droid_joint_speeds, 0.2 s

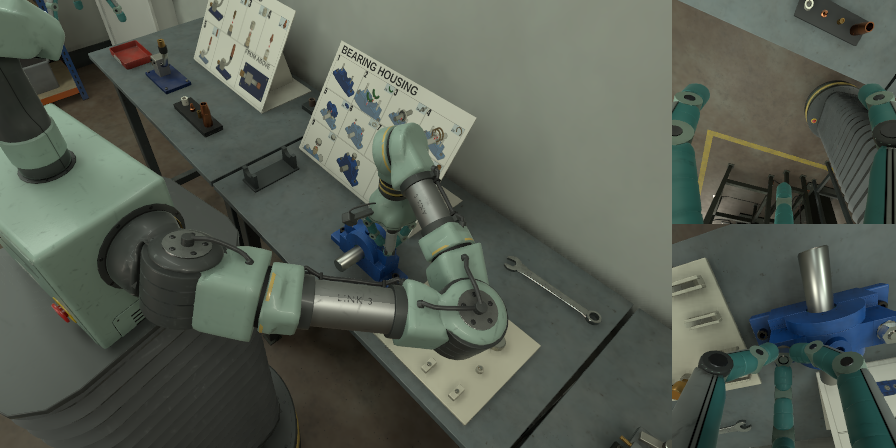R joints 67 57 -58 120 -145 135 154, 417 -294 96, 0 0 -100, 83 56 0, 13, tips 0 -15 146, 12 7 145, -13 7 146. L joints 154 71 -131 81 -135 149 -104, 379 554 324, 0 0 -100, 65 -76 0, 142, tips 0 82 147, 71 -41 147, -71 -41 147. Torso joints 359. Base. Camera -93 -565 792, 52 41 -75, 62 -78 0

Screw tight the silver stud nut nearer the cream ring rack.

[0.01, 0.00, -0.01, -0.01, 0.01, -0.01, -0.03, 0.92, 0.000, -0.011, 0.008, 0.021, 0.004, 0.008, -0.015, 0.013, 0.006, 0.00, 0.00, 0.00, 0.00, 0.00, 0.00, 0.00, 0.00, 0.000, 0.000, 0.000, 0.000, 0.000, 0.000, 0.000, 0.000, 0.000, 0.000, 0.000, 0.000, 0.00]
